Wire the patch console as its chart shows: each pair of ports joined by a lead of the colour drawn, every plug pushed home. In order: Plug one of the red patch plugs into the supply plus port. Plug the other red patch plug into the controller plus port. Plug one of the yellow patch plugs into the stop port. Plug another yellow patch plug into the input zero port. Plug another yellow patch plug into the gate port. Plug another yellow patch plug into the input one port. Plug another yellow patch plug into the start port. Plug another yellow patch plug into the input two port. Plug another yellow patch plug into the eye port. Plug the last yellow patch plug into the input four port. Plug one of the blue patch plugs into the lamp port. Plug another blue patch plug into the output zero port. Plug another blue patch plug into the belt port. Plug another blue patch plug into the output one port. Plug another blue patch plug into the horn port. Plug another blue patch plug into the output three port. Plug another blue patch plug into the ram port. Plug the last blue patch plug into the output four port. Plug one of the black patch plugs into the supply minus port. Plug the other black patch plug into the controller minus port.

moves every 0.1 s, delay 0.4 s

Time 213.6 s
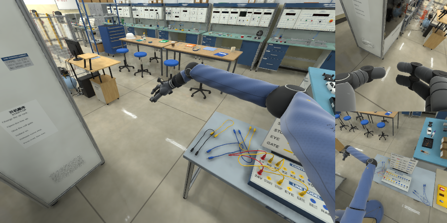C539 R472631454427564524522489597022t500477658i515521660m485521660e603569346 E516538

hold
hold
hold
hold
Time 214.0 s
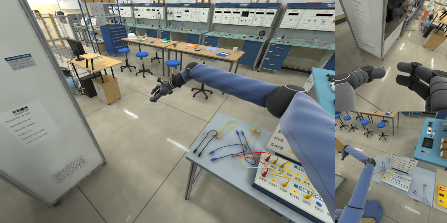C539 R472631454427563524522489597022t500477658i515521660m485521660e603569346 E516538

hold
E497500
E481500
E453500
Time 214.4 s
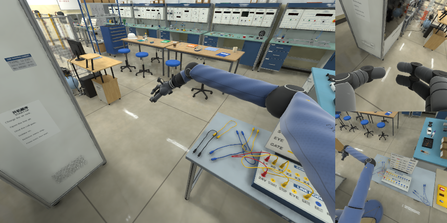C539 R471631454426563524522489597022t500477658i515521660m485521660e603569346 E516538

E419500
E390500
E369500
E361500
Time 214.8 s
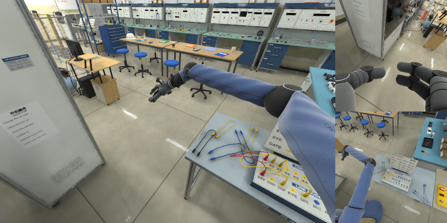C539 R467631454426563522520489597022t500477658i515521660m485521660e600569348 E514538

E366500
E385500
E414500
E450500
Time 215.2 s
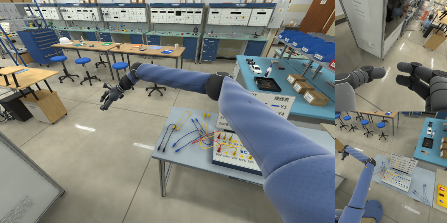C539 R393631430423563496486489598022t500477658i515521660m485521660e554569375 E495538

hold
hold
hold
hold
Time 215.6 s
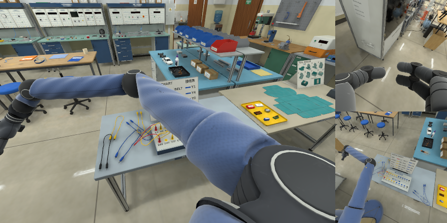C539 R296631333439563453433489573022t500477658i515521660m485521660e460569380 E460538

hold
hold
R505498504501499499500t500495500i500505500m500505500
R510496511502498498500t500486502i500513500m500513500
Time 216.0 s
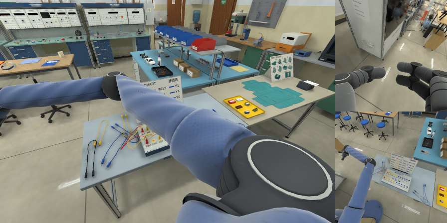C539 R288631317442563448427489568022t500477658i515521660m485521660e448569376 E456538

R517493521504496497500t500484508i500521513m500521513
R523490530505494496500t500478517i500523518m500523518
R530486538507492495500t500483515i500517514e509467508
R536485543508491494500i500509506m500509506e511459510
R536484545509490494500m500503502
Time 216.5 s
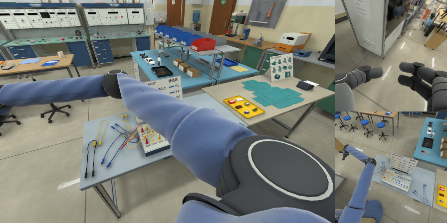C539 R292630320445566448425489566037t500469660i515529661m485529660e449567377 E456538

R534486545509490494500
R535485544509490494500
R539485543510490494500t500499500e509461501
R539484544510491495500e511461501
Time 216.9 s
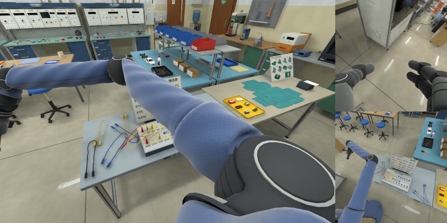C539 R306625338455574450418488555078t500449677i515550678m485550678e455554382 E456538

R539484545510491495500e508464498
R538486544510490495500e507466496
R538486544510490496500e507467496
R539485544510491496500e510469497
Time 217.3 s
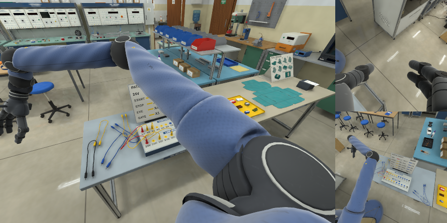C539 R322620358467583455410487541080t500449677i515551678m485551678e461538385 E456538

R539485544511491497500e510472497
R538485546511491497500e510473496
R537485546511491497500e508474495
R538486546511490498500e512476497
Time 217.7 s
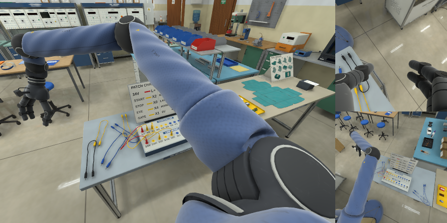C539 R339614379477590464405486527080t500448677i515551678m485551678e468523386 E456538

R539488546511490499500e516480500
R539487545511491499500e517482501
R538487544511492499500e517484501
R537486544511491500500e518484501
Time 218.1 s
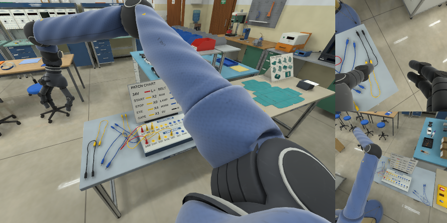C539 R355608400483595475402486511080t500448677i515551678m485551678e476511386 E456538

R537486545511491500500e522490504
R538486545511492501500e526499510
R538486544510492501500
R538486544510491502500e531500510
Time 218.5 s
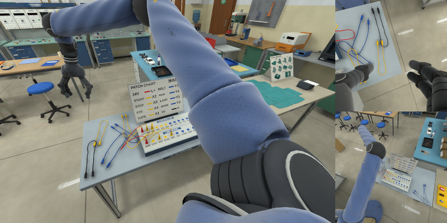C539 R372604420486598488401485496080t500448677i515551678m485551678e486502388 E456538

R538485543511491502500e535505512
R538488541510492502500e533506510
R536491540508492502500e529510510
R529502533504493500500e516518511
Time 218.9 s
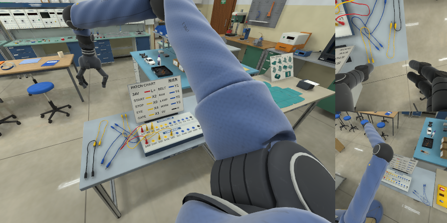C539 R389598441484599501403485480080t500448677i515551678m485551678e500498391 E456538

R521516525500494497500
R512535516495496493500
R505547508492497490500
R501556502491498489500
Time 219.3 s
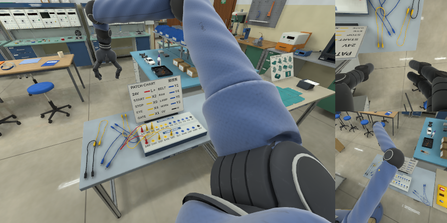C539 R405594461480597511407485466080t500448677i515551678m485551678e516499395 E456538

R500557498492499490500
R500558497496500493500e459537498
R500559497501501496500
R502559497507501499500
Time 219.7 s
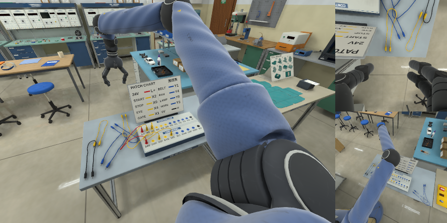C539 R410612467490600500408491461080t500448677i515551678m485551678e507508397 E456538

R503561497510500502500e522541516
R502560497510500504500e523545516
R500558497509500504500e517549513
R497552497506500503500e509543508
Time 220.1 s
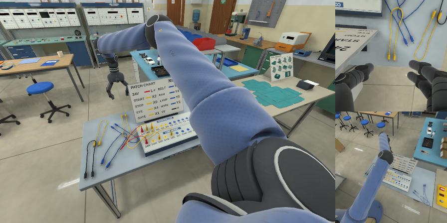C539 R411638467500600496408498461080t500448677i515551678m485551678e493523398 E456538

R499544497504500502500e499532503
R500531498
R500517498
R500505499
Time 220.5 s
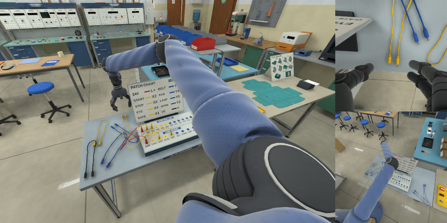C539 R411665466497600509408500461080t500448677i515551678m485551678e501540403 E456538

hold
hold
R500499498
hold
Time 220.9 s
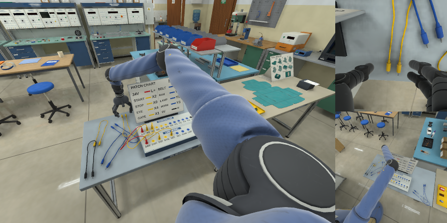C539 R410678466496599511408500461080t500448677i515551678m485551678e502549404 E456538

hold
R506499502500501497500
R511501506500501494500
R515504510499502492500
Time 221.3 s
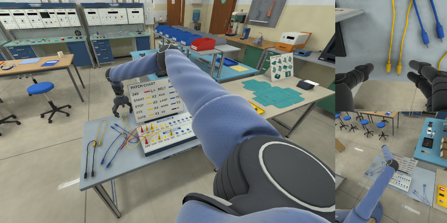C539 R410678466495599511408500461080t500448677i515551678m485551678e502550405 E456538

R518506512499502491500
R513507508499502493500
R505506502500501496500
R497504497
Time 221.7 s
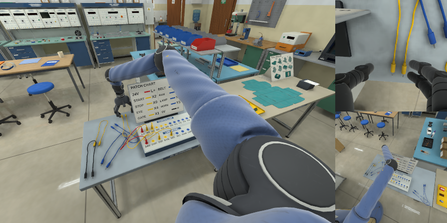C539 R413679468500599511408504461080t500448677i515551678m485551678e499550404 E456538

R491501494
R486499493
R484499492
R486499492
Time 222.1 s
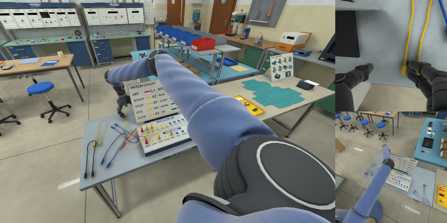C539 R418683472509599509408512464080t500448677i515551678m485551678e491554401 E456538

R490498495
hold
hold
R500498498
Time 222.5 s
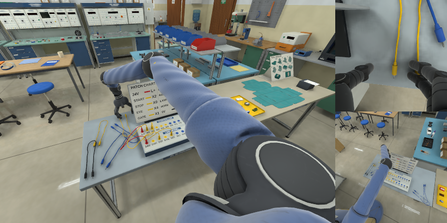C539 R412684469510599509408512464080t500448677i515551678m485551678e486556400 E456538

hold
hold
Ri500500501
hold
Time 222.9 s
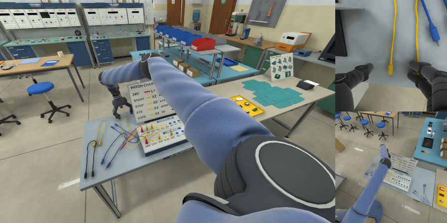C539 R410683469509599509408512464080t500448677i515550678m485551678e484556399 E456538

Rt500502500i500498501m500498500
Rt500509493i500490491m500490491
Rt500512488i500488487m500488488
Rt500512485i500488483m500487483
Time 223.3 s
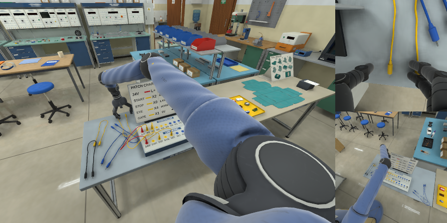C539 R410683469509599509408512464080t500448677i515550678m485551678e484556399 E456538

Rt500511488i500489489m500489489
Rt500508493i500489494m500490494
Ri500490498m500490498
Rt500503499i500494499m500494499
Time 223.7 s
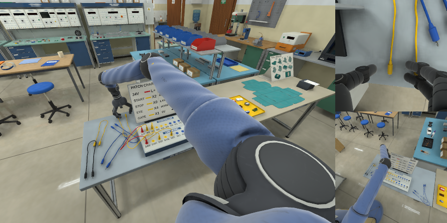C539 R410683469509599509408512464058t500459668i515539668m485539669e484556399 E456538

Rt500503500i500495500m500495500
Rt500506500i500495500m500495500
Rt500506500
Ri500498500
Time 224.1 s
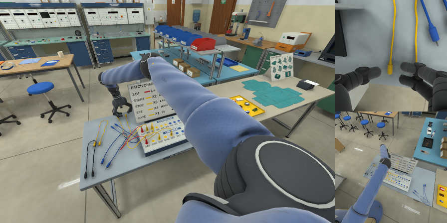C539 R410683469510599509408512464035t500469659i515526660m485527660e484556399 E456538

Rt500504500
Rt500500499i500499500m500499500
Rt500499500i500500501m500500501
R501500498500500501500t500501500i500499500m500499500
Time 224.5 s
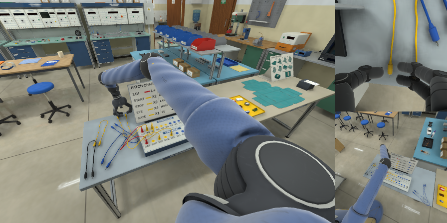C539 R410683469510599509408512464026t500473659i515522660m485522660e484556399 E456538

R502501498501500503500i500501500m500501500
R504504497501500506500i500500499
R506506497501499509500e531500512
R506507497501499508500e527503509
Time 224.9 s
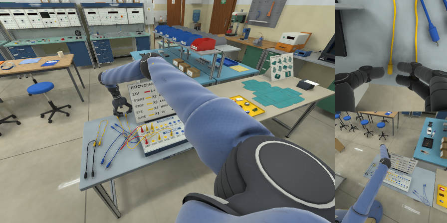C539 R410683469509599509408512464023t500475658i515521660m485521660e484556399 E456538

R503506497501500507500
R501506497i500500501m500499500
R501503499
R500501499
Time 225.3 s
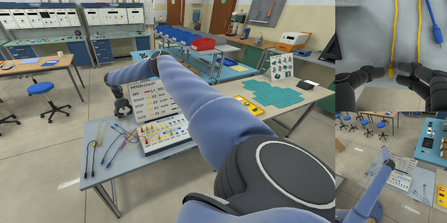C539 R411686468502599511407506463022t500477658i515521660m485521660e494555402 E456538

hold
hold
hold
R500498498t500502500i500498500m500498500
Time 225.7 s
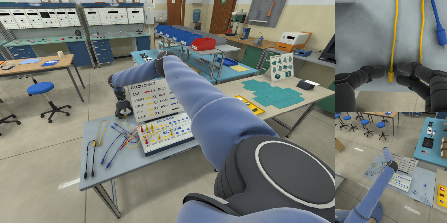C539 R412689468496599511407500463021t500477658i515521660m485521660e500556404 E456538

Rt500505500i500495500m500495500
Ri500495500m500495500
Rt500504500i500494500m500495500
Rt500503500i500494500m500495500
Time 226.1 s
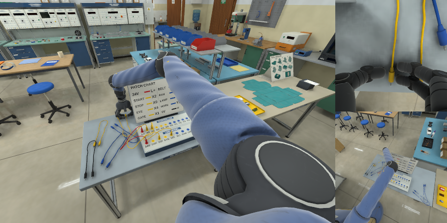C539 R412689468496599511407500463021t500477658i515521660m485521660e500557404 E456538

Rt500503500i500494500m500495500
Rt500503500i500494500m500495500
Rt500504500i500494500m500495500
Rt500499500i500494500m500500499
